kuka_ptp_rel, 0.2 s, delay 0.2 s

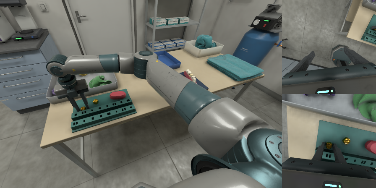R joints 86 6 -86 80 -95 93 77, 627 62 27, 0 0 -100, -5 -100 0, 37. L joints 118 71 -86 116 113 -113 69, 441 422 264, 0 0 -100, 33 -94 0, 128. Torso joints 627. Base. Head -28 44. Camera 129 -36 517, 64 -34 -69, -46 -89 0

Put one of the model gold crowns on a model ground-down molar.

R: PTP_REL {A1 0.03, A2 -0.12, A3 -0.03, A4 -0.32, A5 0.08, A6 0.10, A7 -0.19}
R: GRIP(0.3)
